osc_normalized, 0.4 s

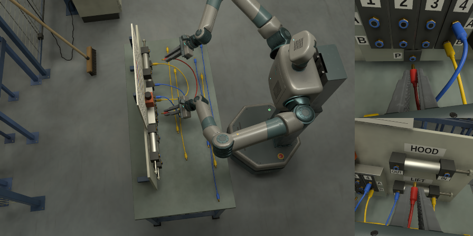R 710 -228 1167, 77 2 -63, 1 -100 -1, 14. L 754 8 934, 77 -13 -62, 1 -98 21, 15. Base. Camera 706 783 2715, -1 -38 -93, -99 11 -4

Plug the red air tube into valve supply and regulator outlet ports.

[0.000, 0.000, 0.000, 0.000, 0.000, 0.000, 0.99, 0.085, -0.005, -0.014, -0.009, 0.011, -0.013, 1.00, 0.000, 0.000, 0.000]
